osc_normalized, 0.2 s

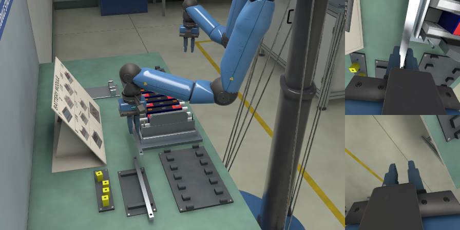R 336 -499 117, 0 0 -100, 100 -8 0, 24. L 483 214 89, 0 1 -100, -93 -36 0, 13. Base. Camera 206 1384 895, 10 -84 -53, -99 -11 0

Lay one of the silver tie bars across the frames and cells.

[0.000, 0.000, 0.000, 0.000, 0.000, 0.000, 0.49, 0.036, -0.290, 0.065, 0.000, 0.000, 0.000, 0.87, 0.000, 0.000, 0.000]
